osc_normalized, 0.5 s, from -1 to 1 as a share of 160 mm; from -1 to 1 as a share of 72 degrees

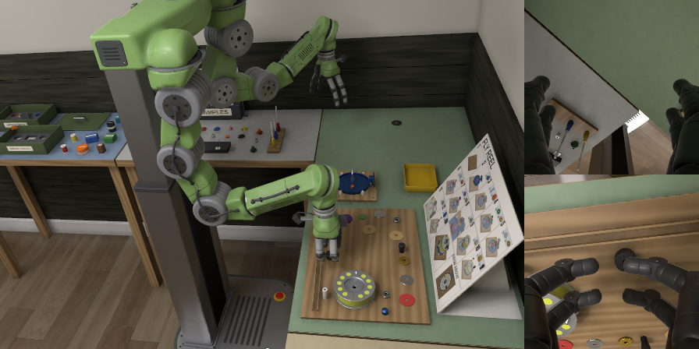R 405 -191 46, 6 2 -100, 3 100 2, 22, tips 18 -19 131, 18 19 130, -18 19 130, -18 -19 131. L 333 485 179, 0 0 -100, 70 -71 0, 126, tips 18 74 147, 18 -74 147, -18 -74 147, -18 74 147. Base. Camera 538 -1178 1041, -24 78 -58, 97 21 -12

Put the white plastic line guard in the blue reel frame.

[-0.098, -0.649, 0.018, -0.006, 0.033, 0.246, 0.64, 0.000, 0.000, 0.000, 0.000, 0.000, 0.000, 0.000, 0.000, 0.000, 0.000, 0.000, 0.000, 0.000, -0.002, 0.001, 0.000, 0.000, 0.000, -1.00, 0.000, 0.000, 0.000, 0.000, 0.000, 0.000, 0.000, 0.000, 0.000, 0.000, 0.000, 0.000, 0.000, 0.000, 0.000]
